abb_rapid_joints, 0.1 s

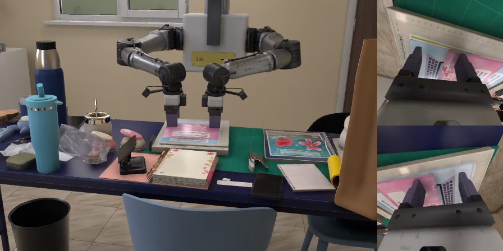R joints 86 16 -94 67 93 -88 -46, 615 -77 814, -11 -1 -99, -99 -12 11, 69. L joints 89 18 -99 73 97 -84 -29, 597 74 813, -11 -1 -99, 99 13 -11, 69. Torso joints 191. Camera 1995 238 1244, -94 -17 -31, -19 98 1
T_ROB_R: MoveAbsJ [86.4,16.2,-94.4,67.4,93.4,-87.8,-46.0], vmax, fine, tool0;
T_ROB_R: g_MoveTo 69.3;
T_ROB_L: MoveAbsJ [88.6,18.1,-98.6,73.1,97.0,-84.0,-28.5], vmax, fine, tool0;
T_ROB_L: g_MoveTo 68.6;
Set_torso [190.5];

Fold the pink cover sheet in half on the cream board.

T_ROB_R: MoveAbsJ [86.2,16.4,-94.5,67.8,93.2,-87.6,-45.8], vmax, fine, tool0;
T_ROB_L: MoveAbsJ [88.6,18.3,-98.6,73.6,96.8,-83.9,-28.2], vmax, fine, tool0;
